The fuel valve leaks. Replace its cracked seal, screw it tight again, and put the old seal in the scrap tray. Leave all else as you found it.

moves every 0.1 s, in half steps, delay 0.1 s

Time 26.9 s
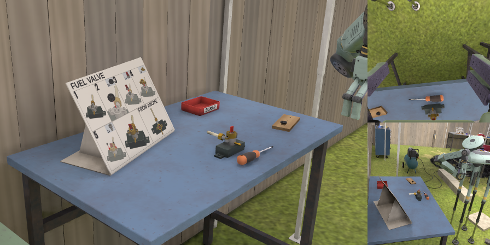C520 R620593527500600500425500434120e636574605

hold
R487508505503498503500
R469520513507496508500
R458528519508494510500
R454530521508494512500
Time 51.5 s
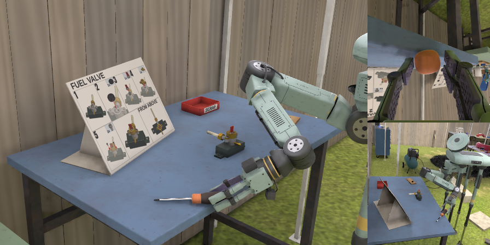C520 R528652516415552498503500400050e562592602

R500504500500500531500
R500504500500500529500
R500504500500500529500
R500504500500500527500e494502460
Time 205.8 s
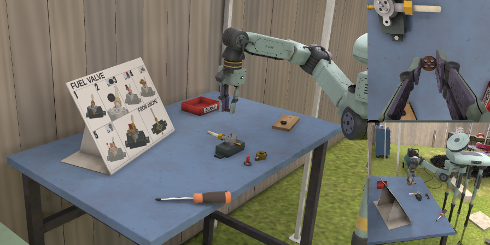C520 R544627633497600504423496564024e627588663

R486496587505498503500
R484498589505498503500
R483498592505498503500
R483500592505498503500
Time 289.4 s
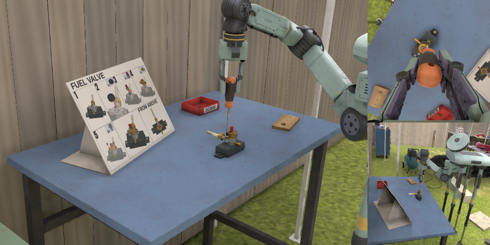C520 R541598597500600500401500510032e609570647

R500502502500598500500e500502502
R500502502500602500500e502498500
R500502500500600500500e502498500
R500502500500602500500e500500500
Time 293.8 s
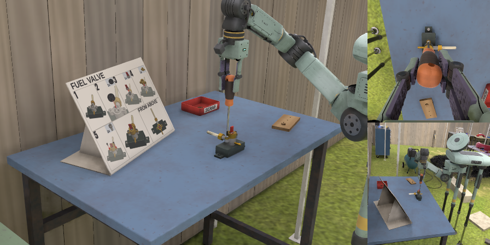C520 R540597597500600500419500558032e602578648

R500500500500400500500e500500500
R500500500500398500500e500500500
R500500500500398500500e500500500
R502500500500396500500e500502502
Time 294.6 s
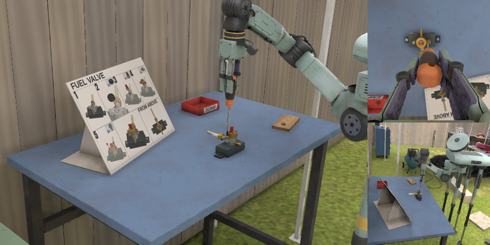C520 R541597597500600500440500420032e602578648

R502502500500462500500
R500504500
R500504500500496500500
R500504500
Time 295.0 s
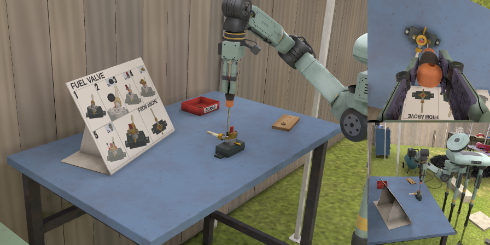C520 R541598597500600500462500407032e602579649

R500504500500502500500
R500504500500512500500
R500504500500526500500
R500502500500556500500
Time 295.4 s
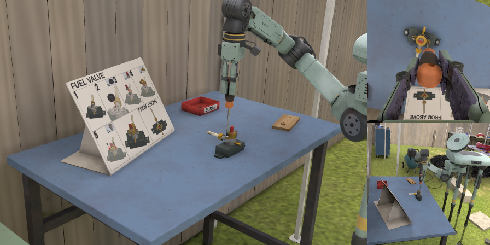C520 R541599597500600500457500410032e602579649

R500502500500586498500e529460494
R500502498500598498500
R500502498500600500500e519472492
R498502500500602500500e511486496
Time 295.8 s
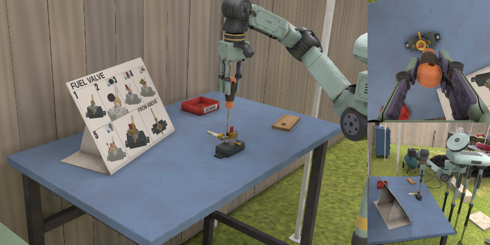C520 R541599597500600500411500454032e608572648

R498502500500600500500e502498500
R498502500500598500500e502498500
R498502500500600500500e502500500
R500502502500600500500e497508503
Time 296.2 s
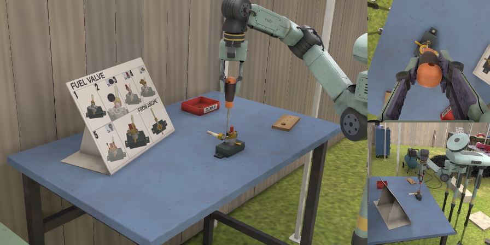C520 R541599597500600500404500528032e609570647

R500502502500600500500e498504502
R500502502500600498500e500498500
R500502500500602498500e500500500
R500502500500602500500e500502500
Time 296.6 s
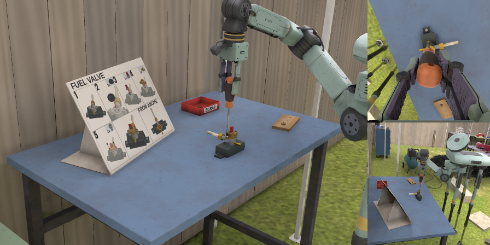C520 R541599597500600500441500581032e609570647

R500504500500600500500e498504502
R500502500500602498500e498504502
R500502500500600498500e502496500
R502502500500600500500e502500502
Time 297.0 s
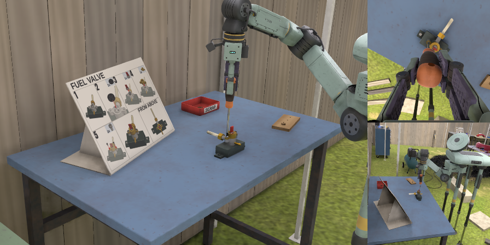C520 R541599598500600500524500597032e609570647

R502502500500600500500e497508505
R500502500500602498500e500502500
R500502500500598498500e500502500
R502502500500600500500e502500502
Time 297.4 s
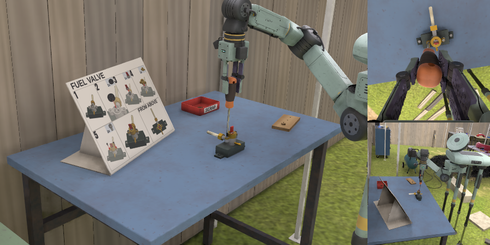C520 R541599598500600500584500554032e609570647

R502502500500600500500e502498502
R500502500500600500500e500500500
R500502500500596498500e503496497
R498502500500574498500
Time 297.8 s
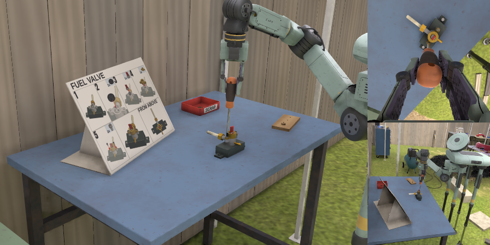C520 R541599597500600500598500481032e609570647

R500502500500546500500
R500500500500516500500
R500498500500496500500
R500494500500492500500
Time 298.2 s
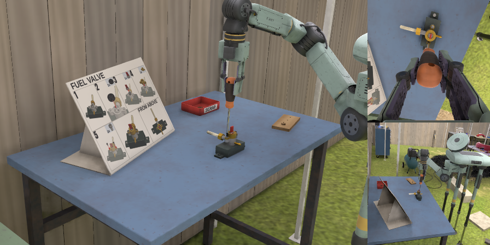C520 R541599597500600500589500455032e611567646

R500492500500494500500
R500492500
R500494500
hold
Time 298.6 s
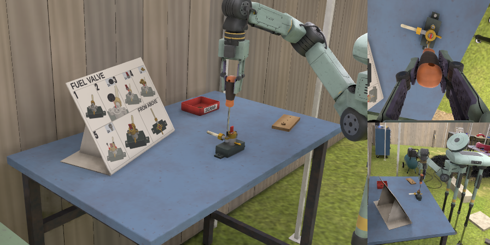C520 R541597597500600500591500458032e611567646

R500496500
R500498500
hold
R500500500500492500500
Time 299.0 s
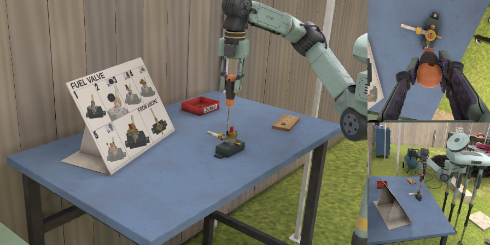C520 R541597597500600500591500458032e611567646

R500500500500456500500e482526510
R500500500500418500500
R498500500500402500500
R500500500500400500500
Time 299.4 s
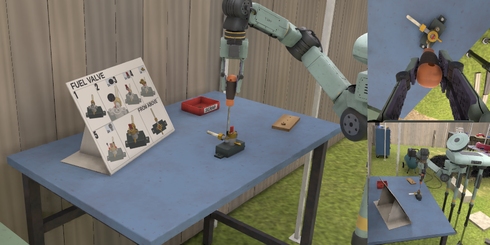C520 R541597597500600500600500499032e608572647

R500500500500396500500
R498502502500396500500e486518503
R498500500500398500500e498500498
R500498500502398500500e500498498
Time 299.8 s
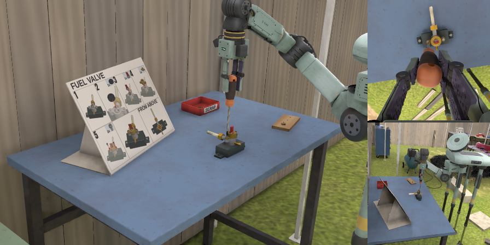C520 R541597598500600500572500569032e602578649

R500500500500398502500e500500500
R500500500500398500500e500500500
R500500500500398500500e500500500
R498500498500398500500e500500500
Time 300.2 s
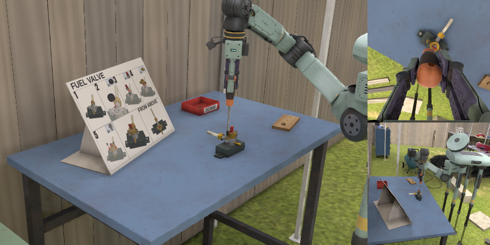C520 R541597598500600500503500600032e602578648

R498500498500396500500e500500500
R500500498500398500500e500500500
R502500500500398500500e500500500
R502500500500396500500e500500500
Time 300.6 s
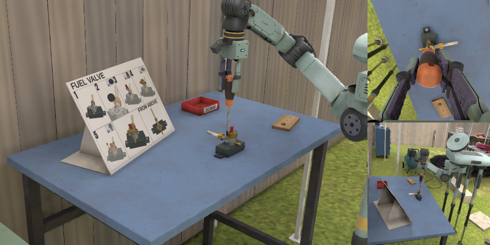C520 R541597597500600500432500573032e602578648

R500500500500398500500e500500500
R500500498500398500500e500500500
R500500498500398500500e500500500
R502500500500398500500e500500500
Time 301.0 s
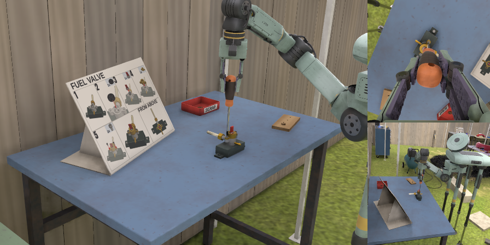C520 R541597597500600500400500504032e602578648

R502500500500398500500e500500500
R500500500500400500500e500500500
R500500500500396500500e500500500
R500500500500404500500e500500500
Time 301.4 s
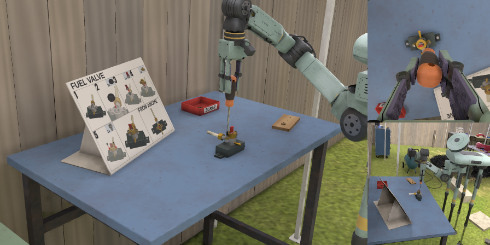C520 R541597597500600500426500433032e602578648

R500500500500430500500e500500500
R500502500500462500500
R500504500500484500500
R500504500
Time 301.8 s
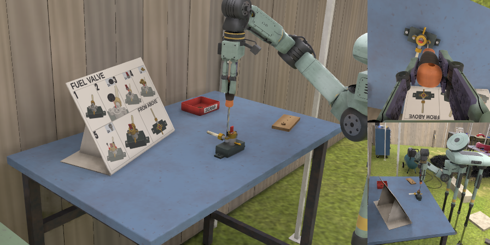C520 R541598597500600500462500407032e602579649

R500504500
R500504500500502500500
R500504500500512500500
R500504500500528500500
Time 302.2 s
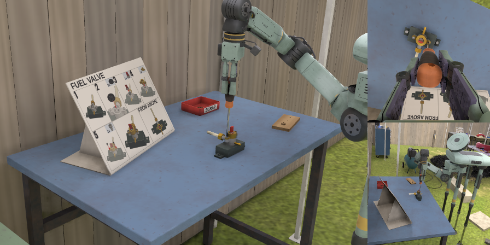C520 R541599597500600500461500408032e602580649

R500502500500558500500
R500502500500584500500e529462494
R498502500500598500500
R498502500500598500500e519474494
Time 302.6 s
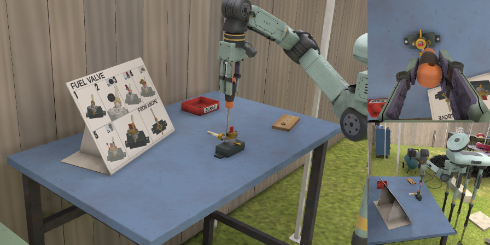C520 R541599597500600500422500438032e606574648

R498502500500598500500e511486496
R500502500500602500500e504496499
R500502500500602500500e502498500
R500502500500600500500e500500500
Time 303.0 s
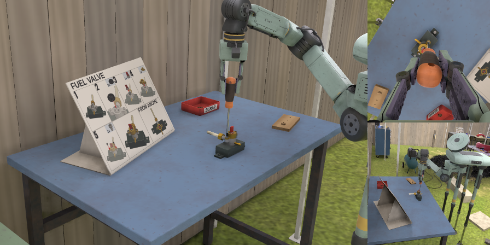C520 R541599597500600500400500510032e609570647

R500504500500598500500e495508503
R500504502500598500500e498502500
R498504502500600500500e500498500
R500504500500600498500e498502500
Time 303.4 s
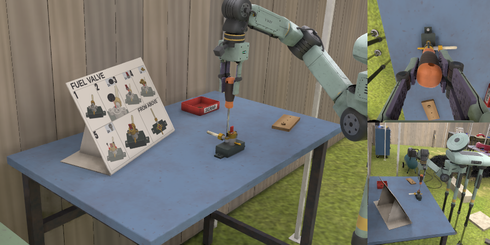C520 R541599597499600500434500575032e609570647

R500504500500602500500e504496499
R500504500500602500500e502500500
R500504500500600500500e495508503
R500504500500602498500e500502502
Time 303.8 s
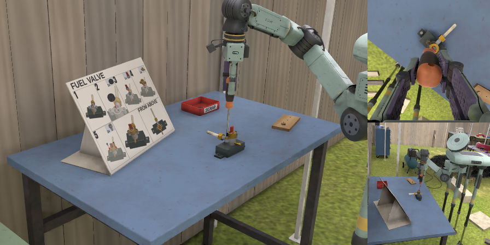C520 R541599597499600500505500600032e609570647

R500502500498600500500e500502502
R502502500500600500500e502500502
R502502500500600500500e502500502
R502502500498600500500e497508505
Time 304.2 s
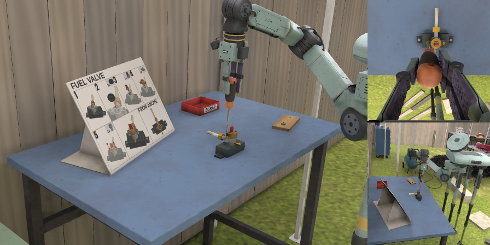C520 R541599597500600501573500568032e609570647

R500502500498600498500e500504502
R500502500498600498500e500500500
R500502498500600500500e508492498
R500502498500596500500e503494497
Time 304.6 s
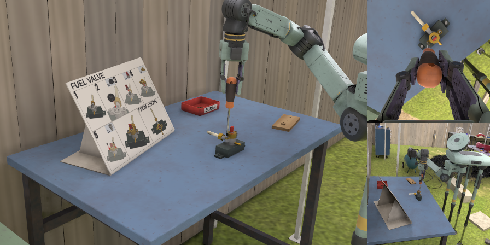C520 R541599597500600500600500499032e609570647

R500502500500572500500
R498502500498546500500
R500500500498518500500
R500498500500498500500
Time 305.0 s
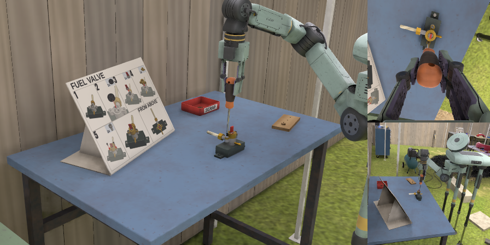C520 R541599597500600500589500454032e611567646

R500494500500490500500
R500492500
R500492500500496500500
R500494498
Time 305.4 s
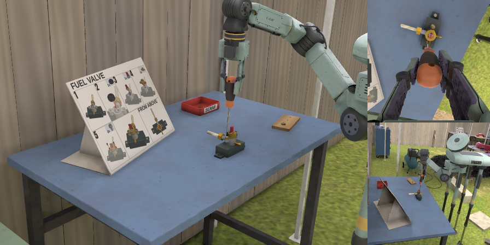C520 R541598597500600500591500457032e611567646

R500496498
R500498500
hold
hold
R502488502500484500500e493508504
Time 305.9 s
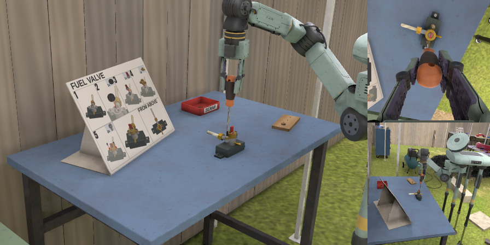C520 R541597597500600500591500458032e611567646

R508478500500470500500e491510504
R514480499500464500500e495510503
R518484498500464500500
R519488502500464500500
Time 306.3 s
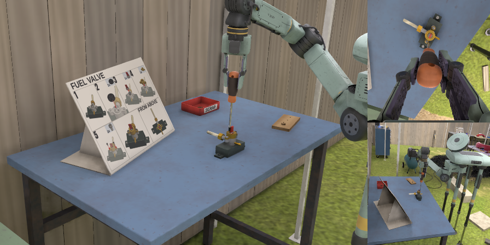C520 R543594597500600500598500479032e610569646

R520490506500462500500
R519494510500464500500
R517498513502464500500
R514500516502464498500
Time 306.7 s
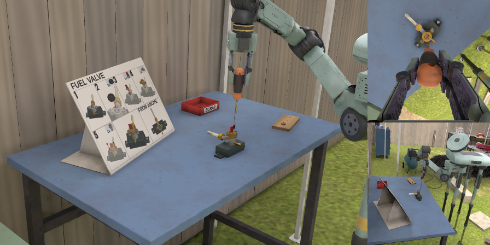C520 R547592598499600500600501503032e610571649

R510502516500466498500e508508510
R506502519500464500500e514502509
R505502522500464500500e514502509
R501504522500464500500e512504508
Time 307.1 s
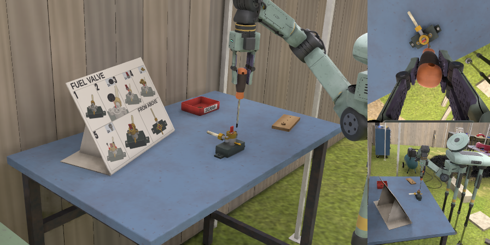C520 R549592603500600500594500534032e612574651

R498506521500464500500e510506508
R497506515500464500500e505506505
R498506511500460500500e503504503
R499504504500434500500e501504504
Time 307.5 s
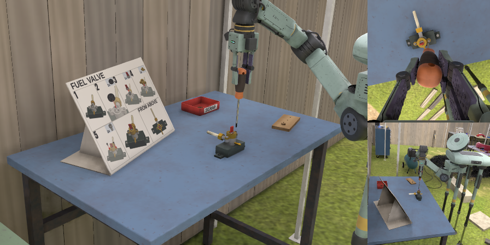C520 R549593607500600500580500559032e614575653

R498502502500408500500e500502502
R498502500500396500500e500500500
R500502498500394502500e500500500
R500500498500394502500e498502500
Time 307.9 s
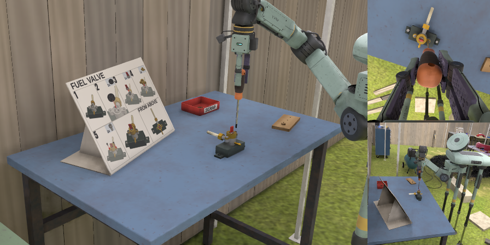C520 R549594607500600500525500597032e614575653

R500500500500394500500e498502500
R500502500500392500500e500500500
R500502498500394500500e500500500
R500502498500394500500e498502500
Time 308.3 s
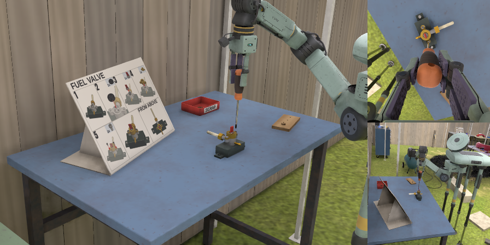C520 R549595607500600500447500585032e614576653

R500502500500394500500e498502500
R500502500500396500500e500502500
R502500500500396500500e500502500
R502500498500392500500e498502500
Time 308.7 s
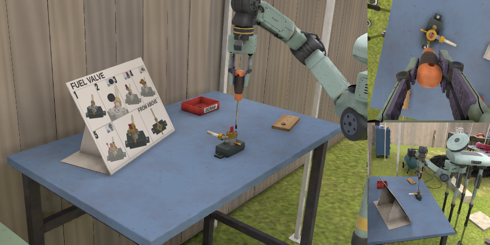C520 R549595607500600500402500520032e614576653

R500502498500394500500e500502502
R500502500500392500500e500502502
R502502500500394500500e500502502
R502502500500394502500e502502502
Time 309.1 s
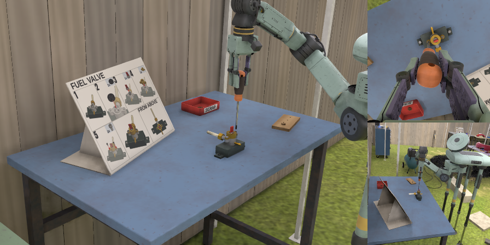C520 R549595606500600500418500443032e613577654

R500502500500392502500e502502502
R500500502500394500500e500500500
R502500502502394500500e500500500
R502502500502392500500e498502500
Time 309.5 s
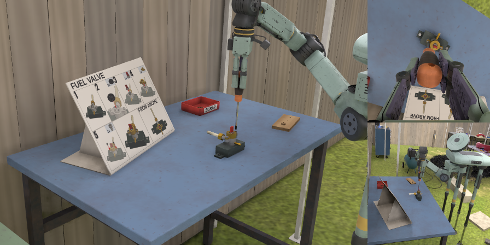C520 R549596607500600500484500401032e614577654

R500502500500400500500e498502500
R498500500500438500500
R500500500500478500500e502498500
hold
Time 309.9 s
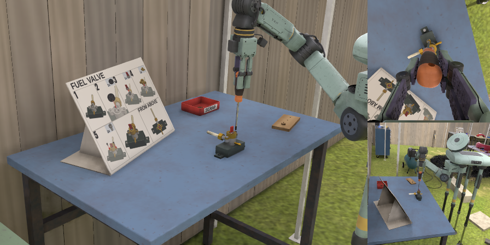C520 R549596607500600500541500409032e613578654

hold
R500502500
R500504500
R500506500
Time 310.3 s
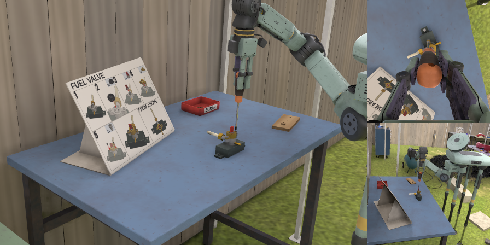C520 R549597606500600500541500409032e613578654

R500506500
R500504500
R500504500500502500500
R500504500500512500500
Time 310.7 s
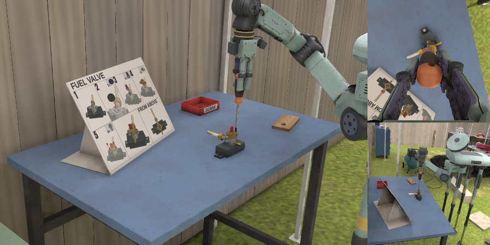C520 R549598606500600500541500409032e614578654

R500504500500524500500
R500504500500538500500
R500504500500548500500
R500502500500554500500
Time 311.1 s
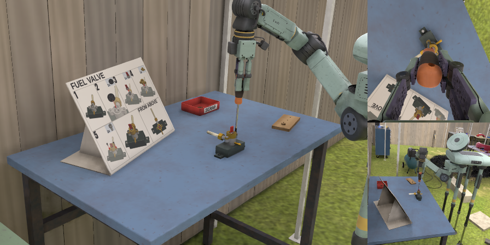C520 R549598606500600500520500402032e615576654

R498502500500556500500
R498502500500554500500e520470490
R498502500500556500500
R500504500500556500500e505494497
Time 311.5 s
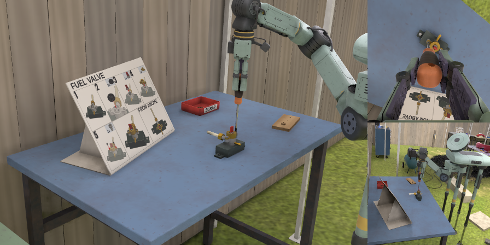C520 R549598607500600500478500402032e619571652

R500504498500556500500e498502500
R498504500500572500500e496504501
R498504500500590500500e497506503
R498504500500598500500e498504502
